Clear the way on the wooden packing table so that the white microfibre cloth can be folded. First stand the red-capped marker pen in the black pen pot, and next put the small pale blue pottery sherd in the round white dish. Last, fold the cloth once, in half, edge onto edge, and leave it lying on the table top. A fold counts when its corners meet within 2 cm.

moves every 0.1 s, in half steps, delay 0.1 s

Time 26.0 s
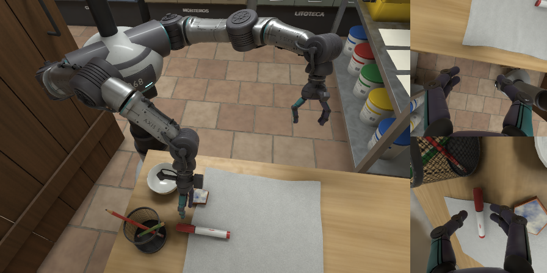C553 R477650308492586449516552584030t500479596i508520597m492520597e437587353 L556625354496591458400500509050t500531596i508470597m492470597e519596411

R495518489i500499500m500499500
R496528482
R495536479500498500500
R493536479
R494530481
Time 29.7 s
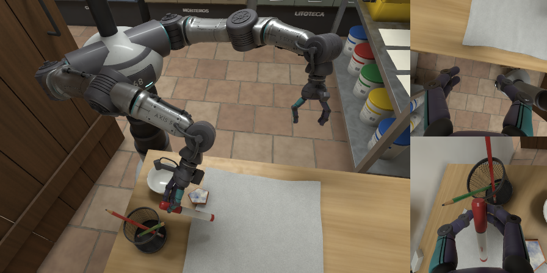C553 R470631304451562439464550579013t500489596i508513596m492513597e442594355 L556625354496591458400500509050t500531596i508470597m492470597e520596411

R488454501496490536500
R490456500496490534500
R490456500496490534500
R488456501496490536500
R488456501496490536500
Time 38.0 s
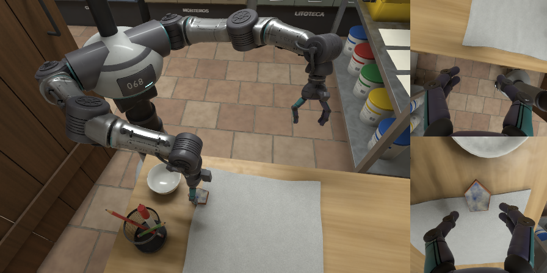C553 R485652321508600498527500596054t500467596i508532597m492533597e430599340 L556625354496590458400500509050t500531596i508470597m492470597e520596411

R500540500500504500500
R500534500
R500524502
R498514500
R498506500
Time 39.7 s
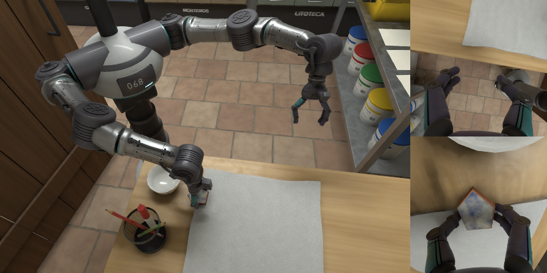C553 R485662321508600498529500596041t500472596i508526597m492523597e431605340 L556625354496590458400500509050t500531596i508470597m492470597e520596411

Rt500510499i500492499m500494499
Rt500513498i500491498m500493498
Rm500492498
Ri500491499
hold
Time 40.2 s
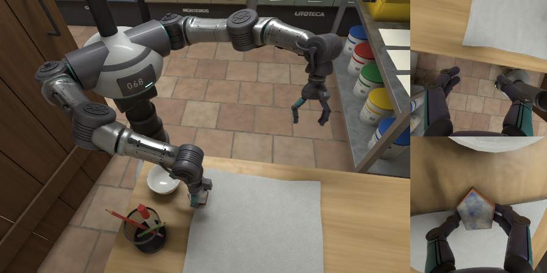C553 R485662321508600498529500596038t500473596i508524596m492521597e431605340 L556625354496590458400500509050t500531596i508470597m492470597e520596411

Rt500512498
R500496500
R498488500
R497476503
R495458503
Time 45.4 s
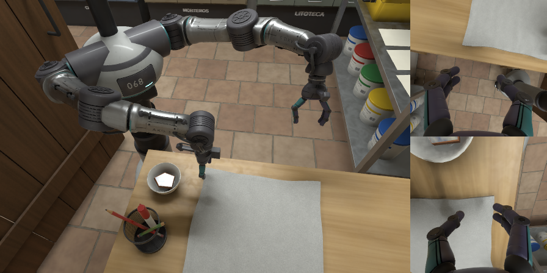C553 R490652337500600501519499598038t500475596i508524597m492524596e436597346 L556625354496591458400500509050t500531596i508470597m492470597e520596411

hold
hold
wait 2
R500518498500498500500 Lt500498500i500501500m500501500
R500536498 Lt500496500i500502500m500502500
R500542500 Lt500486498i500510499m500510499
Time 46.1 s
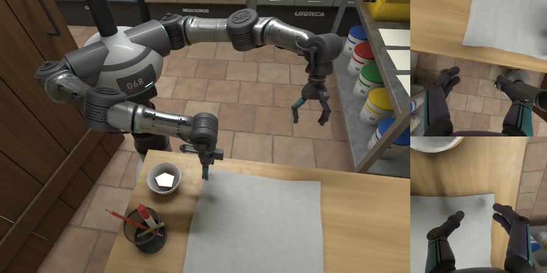C553 R491654337500600500518500598038t500475596i508524597m492524596e438601347 L556625354496590458400500509049t500531596i508470597m492470597e520596411

R500538500t500502500i500498500m500498500 Lt500499500i500502500m500502500
R500528498t500505500i500495500m500495500
R499516496
R499506496t500505500i500495500m500495500 Li500499500m500499500
R499504496t500505500i500495500m500495500
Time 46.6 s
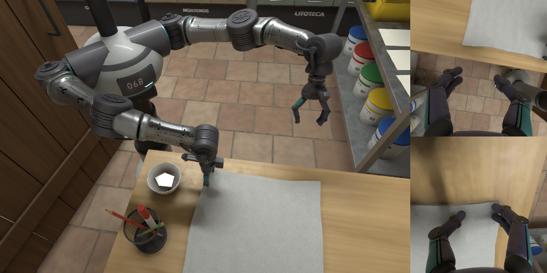C553 R491662336500600500518499598033t500477596i508522597m492522596e439605347 L556625354496590458400500509043t500527596i508473597m492473597e520596411

R499504494t500505500i500495500
R499504494t500505500i500495500m500496500
R497504495t500505500i500495500m500496500
R497504495t500505500i500495500m500496500
R499504494i500495500m500496500
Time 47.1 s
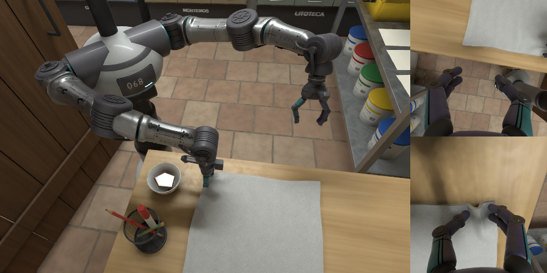C553 R491662335500600500518500598022t500484596i508516597m492517596e439606347 L556625354496590458400500509044t500528596i508473597m492473597e520596411

R499504494t500504500i500495500m500496500
R499504496t500504500i500495500m500496500
R499504496t500504500i500495500m500496500
Rt500504500i500495500
R500504498t500504500i500495500m500496500
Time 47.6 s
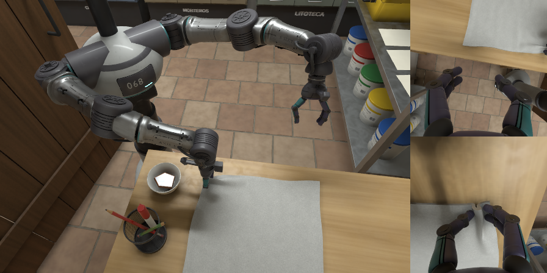C553 R491662333500600500518500598011t500489596i508511597m492512596e439606347 L556625354496590458400500509044t500528596i508473597m492473597e520596411

Rt500504500i500495500
Rt500504500i500495500m500497500 L500500498
R497496497t500504500i500495500m500497500 L495506495500498500500
R496486493t500505500i500495500m500496501 L489512488500494498500
R497472488t500505500i500494500 L483520481500486498500
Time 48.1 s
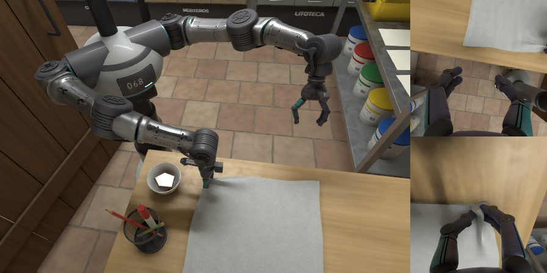C553 R491662333500600500518500598005t500492596i508507597m492509596e439606347 L556625353496590458400500508044t500528596i508473597m492473597e520596412

R496458482t500507499i500492499m500495500 L473528473499482496500
R488448476500500498500i500491498m500493499e484478485 L466538467499478496500
R483444471499500496500t500503498m500492499 L462544462497474497500
R478444468499500496500i500494498m500492499 L459548456497470497500
R472444468499500494500m500491499 L456550453497468495500
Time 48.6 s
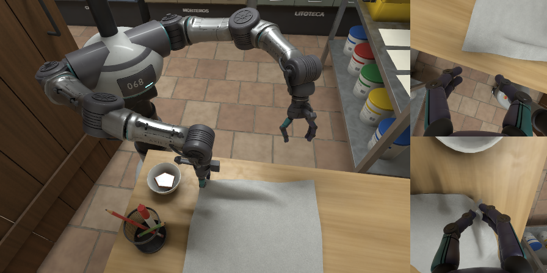C553 R488651327502600500518499598003t500492598i508505599m492506598e435601344 L548634345507590457401503490044t500528596i508473597m492473597e521597414

R470444470499500494500t500515493i500488494m500491495 L457550455497470495500
R473448471499500494500t500529481i500477485m500480486 L459546458497472497500
R480460478499500496500t500537466i500469475m500472476 L470536468499478496500
R487474487500500498500t500536462i500468472m500470474 L480522478500486498500
R494488493 L489510490500492498500
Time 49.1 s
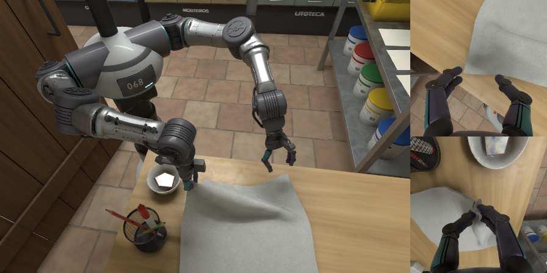C553 R482637319506600499518500598000t500493597i508503598m492503597e427592340 L538647334522588459407507465044t500528596i508473597m492473597e517599405

Rm500471475
Rt500534464 L500498502500500500500
hold
L500500500
hold
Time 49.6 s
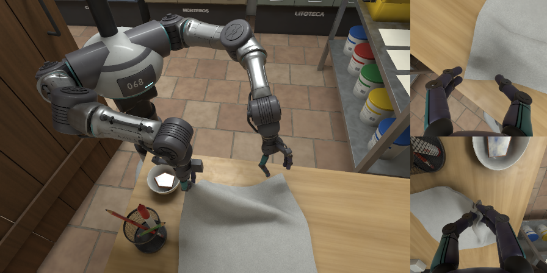C553 R481636318507600499518500598000t500494596i508502597m492503597e427592340 L537648332524588459408507462044t500528596i508473597m492473597e516599403

R498498500 L500502500
L499522502500502500500
L497544505500504500500
L500554500
L503554495t500498500i500502500m500502500
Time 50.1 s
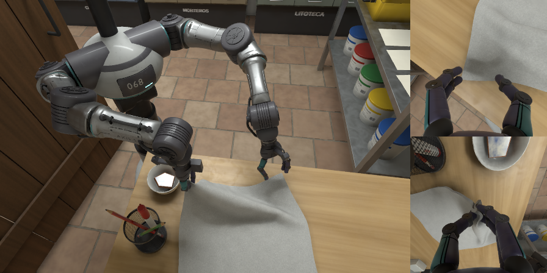C553 R481635318507600499518500598000t500494596i508502597m492503597e426592339 L537656333523588459407507463044t500528596i508473597m492473597e516603403

R500500500 L501540496t500495500i500505500m500505500
L498524499
L496512499t500495500i500505500m500505500
L496506499t500495500i500505500m500505500
L495506497t500495500i500505500
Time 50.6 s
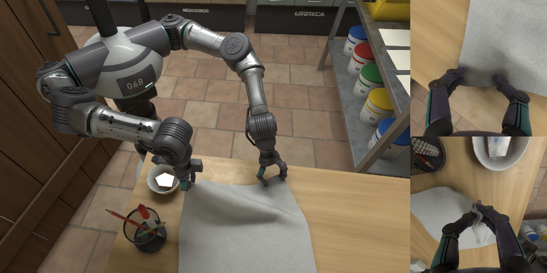C553 R481635318507600499518500598000t500494596i508502597m492503597e427592340 L536662332523588459407507463035t500523596i508479597m492475597e515607401

L493506497t500495500i500505500
L493506497t500495500i500505500
L493506497t500496500i500506500
L493506497t500496500i500506500
L493506497t500496500i500506500m500501500
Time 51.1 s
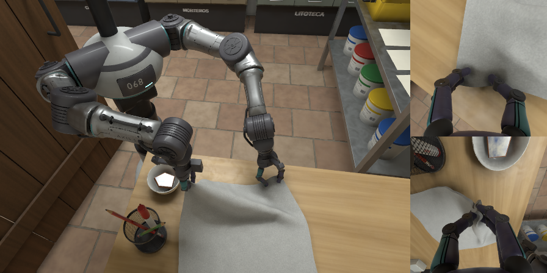C553 R481635318507600499518500598000t500494596i508502597m492503597e427592340 L535662331524588459407507463025t500517596i508486597m492475597e515606401

L493506497t500496500i500506500
L493504497t500496501i500506500m500501500
L493504497t500496500i500506499m500501500
L494504499t500496500i500506499m500501500
L494504499t500496500i500506500m500501500
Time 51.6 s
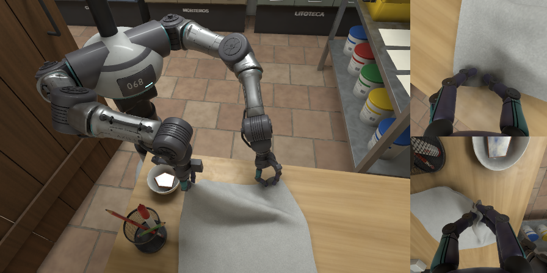C553 R481635318507600499518500598000t500494596i508502597m492503597e427592340 L533662330523588459407507463016t500511596i508494597m492471596e514606400

Lt500496500m500501500
Lt500496500i500505500m500501500
Lt500496501i500505500
L500496500t500496501
L500486500t500496500
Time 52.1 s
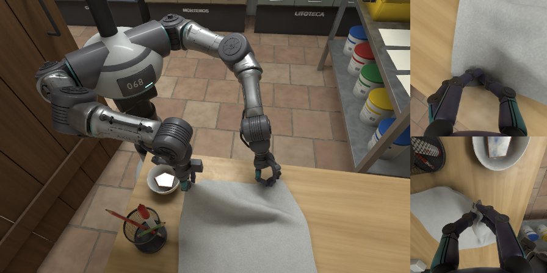C553 R481635318507600499518500598000t500494596i508502597m492503597e427592340 L533662330523588459407507463010t500506596i508500597m492470596e514606400

L500468502498502500500t500494499
L500452502498504500500t500494499i500503499
L506440501498506500500t500494500
L511434502498510500500t500492496i500509496m500507500
L513430503496516499500t500478483i500521486m500521496
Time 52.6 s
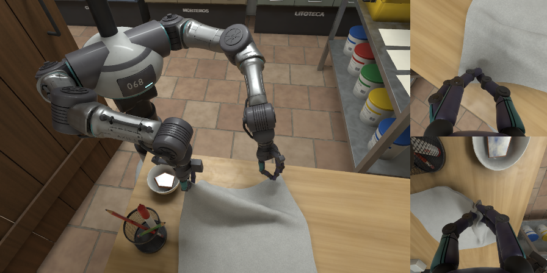C553 R481635318507600499518500598000t500494596i508502597m492503597e427592340 L534651330521588457406507467005t500502597i508499599m492471596e515601402

L515430503494516499500t500471468i500526476m500532489
L513446501496512499500t500474467i500525474m500530487
L508466500498508499500t500486483i500514485m500519491
L504482501498504500500t500497500i500504498m500508498
Lt500505508i500495507m500499503
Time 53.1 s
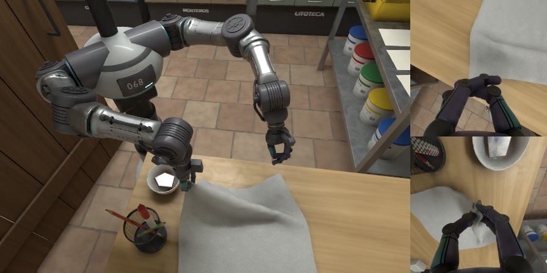C553 R481635318507600499518500598000t500494596i508502597m492503597e427592340 L537637331517586451403506477000t500479577i508519581m492500588e516596405

Lt500513513i500489510m500490506
L498500500t500518513i500485509m500485505
Lt500521515i500483510m500482505
Lt500522514i500484508m500481504
Li500486507
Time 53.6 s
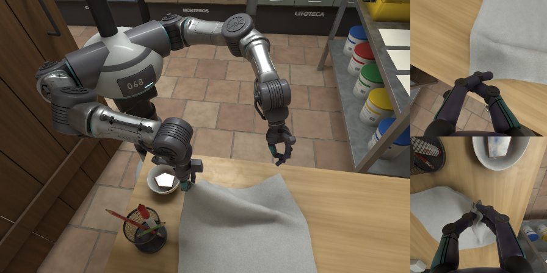C553 R481635318507600499518500598000t500494596i508502597m492503597e427592340 L537636331517586451403506477000t500482581i508511591m492498591e517596406

Lt500522514
Lt500522514i500487506m500480504
Li500487506
Lt500522514
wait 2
Li500492503m500478505
hold
Li500492502
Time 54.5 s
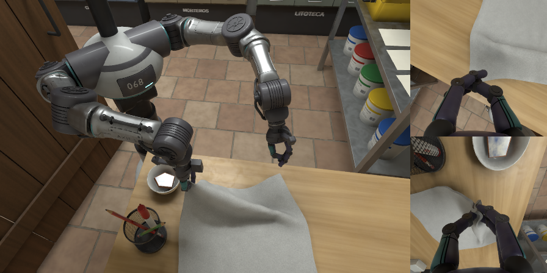C553 R481635318507600499518500598000t500494596i508502597m492503597e427592340 L537636331517586451403506477000t500484581i508506593m492500590e517596406

Lt500517512m500481504
L500500500t500513507i500491502
L500504500502500500500t500518506i500481504m500494501
L498508500504498501500t500528505i500470504m500493501
L496512501505496503500t500530502i500469502
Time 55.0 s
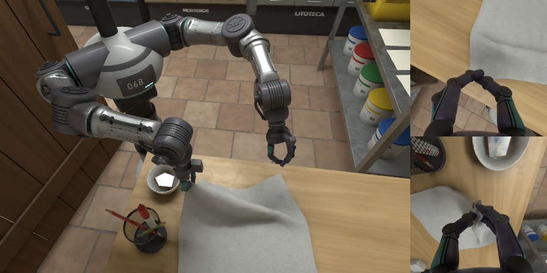C553 R481635318507600499518500598000t500494596i508502597m492503597e427592340 L537637331517586452403506477002t500502594i508500594m492478595e516596405

L497514503507496503500i500480500m500496500
L499516502507494503500t500510499i500491499
L498516500507494503500t500503499
L496516501507494503500t500499500
L496516501507494503500i500501500
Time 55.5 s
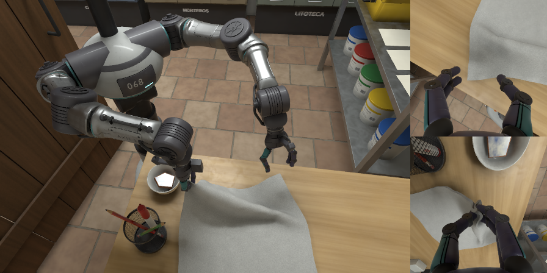C553 R481636318507600499518500598000t500494596i508502597m492503597e427592340 L536641331517589458404505473048t500531596i508470597m492472596e515598402

L496516501507494503500
L497516503507494503500t500499500m500501501
L497516503507496503500i500501500
L498516500507496504500i500501500
L498516500509494504500t500499500i500502500
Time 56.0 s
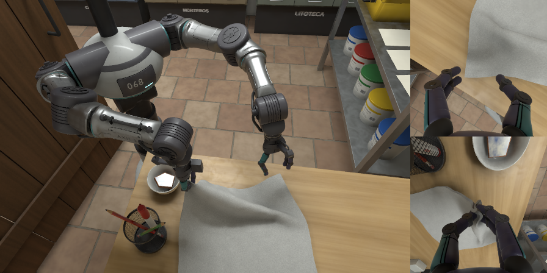C553 R481635318507600499518500598000t500494596i508502597m492503597e427592340 L535646332516592465405505468046t500529596i508471597m492472597e513601399

L496516501507494503500
L497516503507494503500i500501500
L499512502506496501500
L498508500504498501500
L498504500502498501500
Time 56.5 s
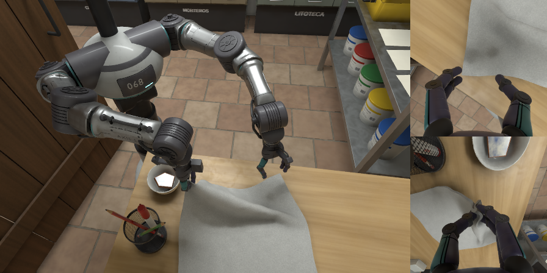C553 R481636318507600499518500598000t500494596i508502597m492503597e427592340 L535650332516595472407505464044t500529596i508473597m492473597e511604396

L500502500
L500500500
hold
hold
L501520498500498500500
L501540496
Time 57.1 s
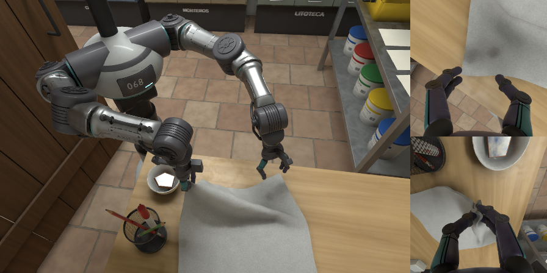C553 R481635318507600499518500598000t500494596i508502597m492503597e427592340 L535651332515595473407504463044t500529596i508473597m492473597e510604396

L501546496500498500500
L501544496t500499500i500502500m500502500
L500532498500498500500t500495500i500505500m500505500
L498518499
L496508499t500495500i500505500m500505500
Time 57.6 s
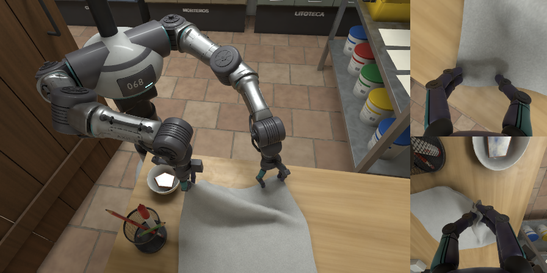C553 R481635318507600499518500598000t500494596i508502597m492503597e427592340 L535662331516595473408504461040t500526596i508475597m492474597e508611393

L493506497t500495500i500505500
L493506497500500500500t500495500i500505500
L494506499t500495500i500505500
L494506499t500495500i500505500
L493506497t500495500i500505500
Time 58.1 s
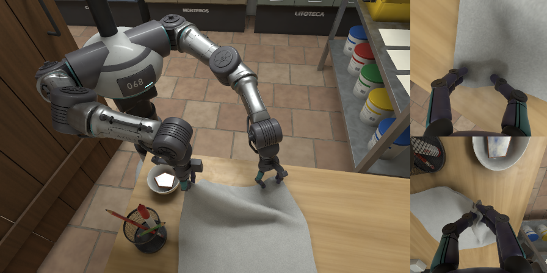C553 R481635318507600499518500598000t500494596i508502597m492503597e427592340 L534662330516595473408505461032t500521596i508481597m492474597e508611393

L493506497t500495500i500506500m500501500
L494506499t500495500i500506500
L494506499t500495500i500506500m500501500
L496506499t500495500i500506500m500501500
L496506499t500495500i500506500m500501500
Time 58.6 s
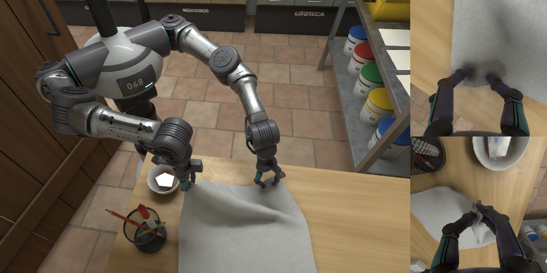C553 R481635318507600499518500598000t500494596i508502597m492503597e427592340 L532662330516595473408505461023t500515596i508489597m492471597e507611393

L495506497t500495500i500506499m500501500
L496504499t500495500i500506499m500501500
Lt500495500i500506499
L498504500t500495500i500505500
Lt500495500i500506500
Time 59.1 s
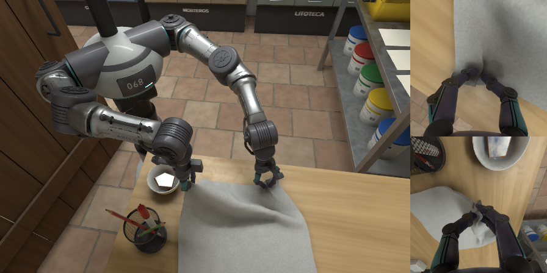C553 R481635318507600499518500598000t500494596i508502597m492503597e427592340 L531662329516595473408505461015t500508596i508495597m492469596e507611392

L500498500t500494499i500507499
L500486502t500494497i500507496m500506500
L502470501t500483491i500516492m500515499
L502454501498502500500t500476483i500522486m500522496
L507440503496506499500t500475481i500524484m500521495
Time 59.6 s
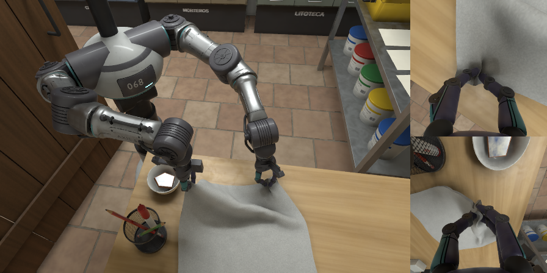C553 R481636318507600499518500598000t500494596i508502597m492503597e427592340 L531658329516595473408504462005t500503595i508496598m492478596e508607393

L511432504493510497500t500479483i500526483
L515430503489514498500t500488491i500515491m500511497
L515432503490516500500t500495498i500508496
L513446503494512499500t500496500m500505499
L509468502496508499500t500495499i500507495m500506498
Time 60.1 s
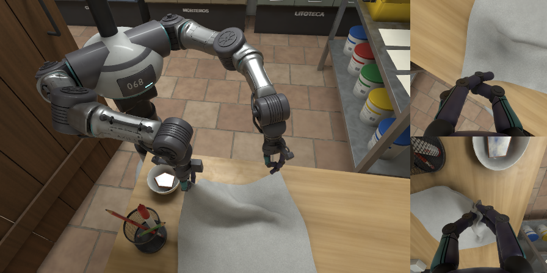C553 R481635318507600499518500598000t500494596i508502597m492503597e427592340 L534641330513593465404503471000t500485584i508513590m492493593e511600397

L502488501t500505505i500499499m500501500
Li500498500
Li500499499
hold
Lt500509506i500496501m500497501
Lt500515509i500491504m500491502
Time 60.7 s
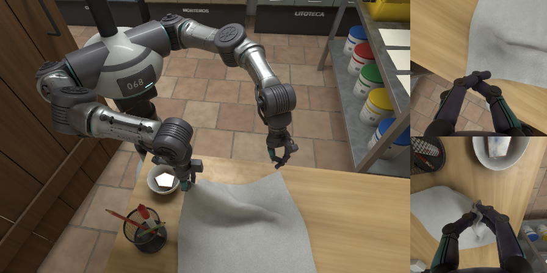C553 R481635318507600499518500598000t500494596i508502597m492503597e427592340 L536637330513592463403503474000t500485585i508510591m492492594e511599398

Li500491505m500491503
Li500492504
L500500502t500513507i500490504m500494501
L500504502t500519506i500480505m500493501
L499508502502498501500t500529505i500472504m500491500
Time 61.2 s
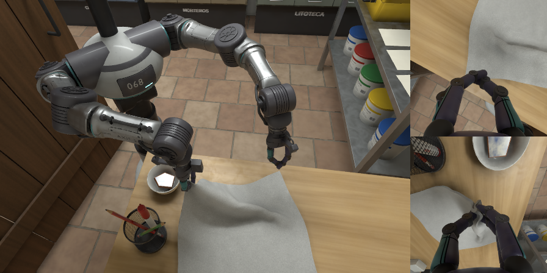C553 R481635318507600499518500598000t500494596i508502597m492503597e427592340 L536638330513592463403503474000t500499593i508503594m492482596e512599398

L499512504504496501500t500530503i500472503m500491500
L499514504506494501500i500478500
L499516506506494501500
L497518507504496501500i500494499
L497518507505496503500
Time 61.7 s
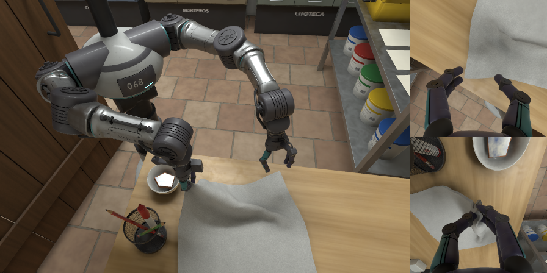C553 R481636318507600499518500598000t500494596i508502597m492503597e427592340 L535641331513594468405503470043t500528596i508473597m492473596e511600397

L499516506505494503500
L499516506504494501500
L499518506506496501500t500499500i500501500
L499518506506496501500
L497516505504494501500
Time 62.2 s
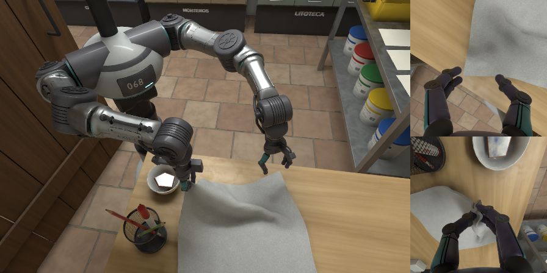C553 R481635318507600499518500598000t500494596i508502597m492503597e427592340 L535647333513596473406503466044t500528596i508473596m492473596e511602397

L497516505504494501500
L499516506505496503500
L499516506505496503500
L499514504504496501500
L499508502
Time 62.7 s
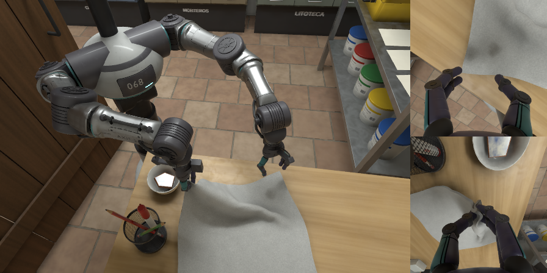C553 R481636318507600499518500598000t500494596i508502597m492503597e427592340 L535651334512597478408503462043t500528596i508473597m492473596e510604396

L499504502502498500500
hold
hold
L500502500
L501516498500502500500
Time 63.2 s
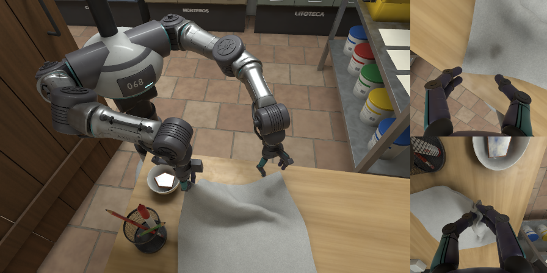C553 R481635318507600499518500598000t500494596i508502597m492503597e427592340 L535652335513597479408504461043t500528596i508473597m492473596e510605396

L501532496
L501540496500502500500
L501540496
L500532498
L500520500
